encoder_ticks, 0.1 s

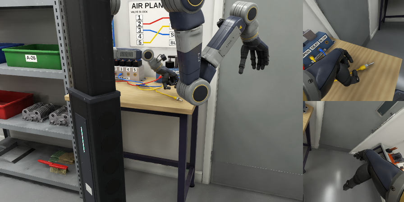R joints 9 15 10 126 9 -105 -14, 417 -267 1071, 0 0 -100, 100 0 0, 96, tips 15 -12 123, 21 106 124, 4 106 125, -13 107 122, -28 104 102. L joints 88 36 -115 102 33 -45 27, 431 151 890, -4 -30 -95, -99 12 0, 15, tips 17 -26 106, 17 -68 108, 6 -43 74, -10 -40 66, -22 -39 59. Torso joints 708. Base. Camera -486 -710 1276, 62 70 -34, 75 -67 -1
2150,2223,2162,3478,2153,848,1887,96,15,-12,123,21,106,124,4,106,125,-13,107,122,-28,104,102,3051,2460,742,3204,2424,1538,2360,15,17,-26,106,17,-68,108,6,-43,74,-10,-40,66,-22,-39,59,708,0,0,2048

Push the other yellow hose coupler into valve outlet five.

2150,2224,2161,3478,2152,848,1887,96,15,-12,123,21,106,124,4,106,125,-13,107,122,-28,104,102,3052,2453,738,3198,2415,1540,2363,14,17,-26,106,17,-68,107,6,-43,74,-10,-40,66,-21,-40,59,708,0,0,2048
